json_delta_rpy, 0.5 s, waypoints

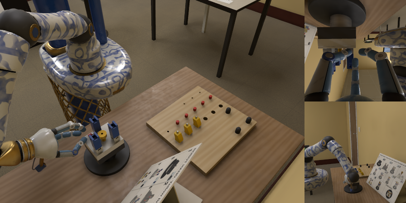R 389 -213 123, -3 90 -43, -86 19 47, 21, tips 0 -18 146, 16 9 146, -15 9 146. Base. Camera 873 -322 704, -54 45 -71, 66 75 -2

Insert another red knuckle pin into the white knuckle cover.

{"arm": {"position": {"x": 0.3, "y": 15.4, "z": 2.6}, "rotation": {"roll": 0.0, "pitch": 0.0, "yaw": 0.1}, "grip": 0.15, "thumb": {"thumb_x": 0.0, "thumb_y": 0.6, "thumb_z": -0.7}, "index": {"index_x": 0.0, "index_y": 0.0, "index_z": 0.5}, "middle": {"middle_x": 0.5, "middle_y": -0.3, "middle_z": 0.4}}, "base": {"forward": 0.0, "left": -0.1, "turn_left": 0.0}}
